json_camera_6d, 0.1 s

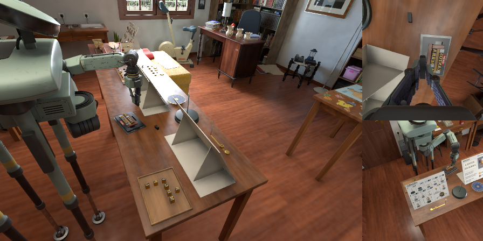R -268 -123 1110, -6 80 60, -73 38 -57, 13. Base. Camera 746, 6 -80 -60
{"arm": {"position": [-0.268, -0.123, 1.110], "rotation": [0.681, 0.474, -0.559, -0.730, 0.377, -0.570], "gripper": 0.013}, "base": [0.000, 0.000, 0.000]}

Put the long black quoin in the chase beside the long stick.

{"arm": {"position": [-0.285, -0.100, 1.133], "rotation": [0.635, 0.496, -0.592, -0.770, 0.348, -0.535], "gripper": 0.009}, "base": [0.000, 0.000, 0.000]}
